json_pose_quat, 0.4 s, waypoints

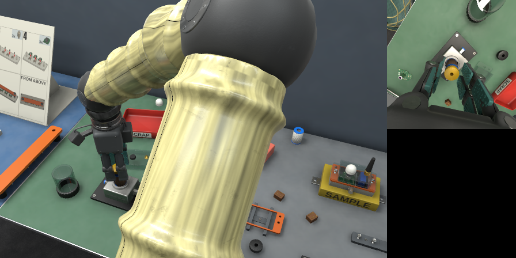R 734 -80 927, 1 0 -100, 98 20 1, 37. Camera 156 -339 1613, 72 9 -68, 12 -99 -1
{"arm": {"position": [0.734, -0.080, 0.927], "rotation": [0.001, 0.632, 0.775, 0.004], "gripper": 0.037}}

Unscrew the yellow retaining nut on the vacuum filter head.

{"arm": {"position": [0.733, -0.080, 0.927], "rotation": [0.000, 0.509, 0.861, 0.004], "gripper": 0.000}}
